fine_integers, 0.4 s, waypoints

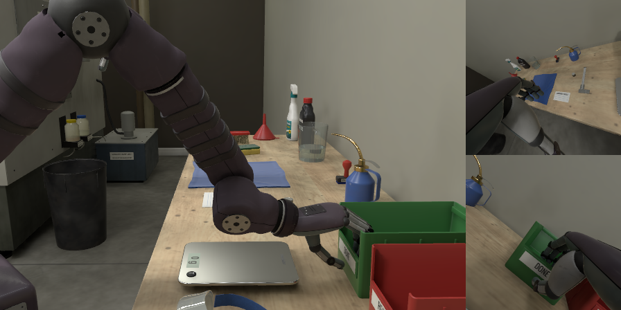R 619 -558 45, 47 -32 -82, 67 -46 57, 24, tips 15 23 139, 21 62 140, 4 62 141, -12 62 136, -27 65 121. L 486 -66 387, 0 0 -100, -100 0 0, 114, tips 15 24 137, 21 -109 141, 4 -109 141, -13 -110 136, -28 -111 118. Camera -44 -901 411, 70 68 -23, 69 -72 0
61877,-55807,4501,22788,11978,3798,2425,1539,2267,13944,2091,6234,14027,408,6150,14054,-1248,6213,13602,-2724,6454,12093,48562,-6593,38685,22225,-22201,-29,11420,1505,2439,13741,2105,-10924,14062,403,-10932,14050,-1254,-11000,13594,-2807,-11108,11815

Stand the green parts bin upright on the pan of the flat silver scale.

61859,-55825,3965,22781,11979,3801,1105,1545,2913,13949,2091,5552,14031,409,5295,14060,-1250,5356,13606,-2725,5412,12096,48518,-6535,38670,22224,-22199,-10,11420,1505,2438,13741,2105,-10924,14062,403,-10932,14050,-1255,-11000,13594,-2807,-11108,11815
